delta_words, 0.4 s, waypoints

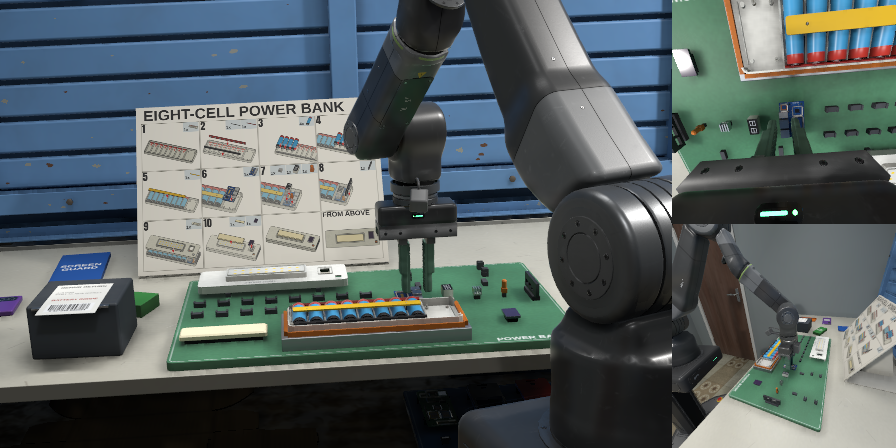R 100 435 1276, 0 100 0, -100 0 -7, 20. Camera 476, -1 26 97, 100 4 0

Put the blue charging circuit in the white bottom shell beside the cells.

R down 5 close 20
